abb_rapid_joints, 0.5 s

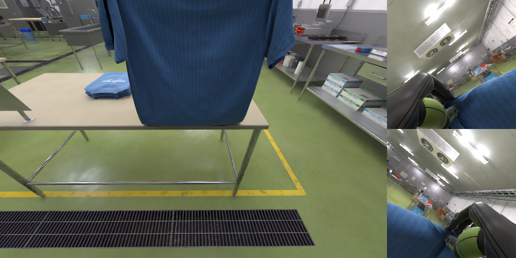R joints 134 40 -89 85 -122 64 -127, 590 -199 1316, 75 0 -66, 66 0 75, 0, tips 16 46 121, 23 59 126, 4 57 125, -13 52 122, -28 54 110. L joints 117 36 -62 85 46 -75 43, 592 192 1315, 75 0 -66, -66 1 -75, 0, tips 17 -47 121, 19 -62 126, 5 -57 125, -12 -53 122, -28 -56 109. Torso joints 274. Base. Head 0 40. Camera 102 -1 1253, 77 0 -64, 0 -100 0
T_ROB_R: MoveAbsJ [133.9,39.9,-88.7,85.4,-122.2,63.8,-127.0], vmax, fine, tool0;
T_ROB_R: g_MoveTo 0.0;
T_ROB_R: Set_thumb [16.4,46.4,121.3];
T_ROB_R: Set_index [22.7,59.0,126.1];
T_ROB_R: Set_middle [3.9,57.5,125.0];
T_ROB_R: Set_ring [-12.5,51.8,121.7];
T_ROB_R: Set_little [-28.0,53.8,109.5];
T_ROB_L: MoveAbsJ [116.6,35.5,-61.7,84.9,46.0,-75.2,42.7], vmax, fine, tool0;
T_ROB_L: g_MoveTo 0.0;
T_ROB_L: Set_thumb [17.3,-46.5,121.3];
T_ROB_L: Set_index [19.5,-62.2,125.8];
T_ROB_L: Set_middle [4.7,-57.3,124.8];
T_ROB_L: Set_ring [-12.3,-53.5,121.7];
T_ROB_L: Set_little [-28.0,-55.7,109.4];
Set_torso [273.7];
Set_base [0.0,0.0,0.0];
Set_head [-0.1,40.0];

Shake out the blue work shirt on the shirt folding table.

T_ROB_R: g_MoveTo 0.3;
T_ROB_R: Set_thumb [18.6,69.1,108.9];
T_ROB_R: Set_index [20.0,40.1,118.4];
T_ROB_R: Set_middle [4.1,50.2,121.7];
T_ROB_R: Set_ring [-12.5,52.3,121.8];
T_ROB_R: Set_little [-27.9,54.3,109.5];
T_ROB_L: Set_thumb [18.9,-67.9,110.1];
T_ROB_L: Set_index [19.6,-42.7,118.2];
T_ROB_L: Set_middle [4.4,-51.1,122.0];
T_ROB_L: Set_ring [-12.3,-54.3,121.7];
Set_base [-23.5,-0.1,0.0];
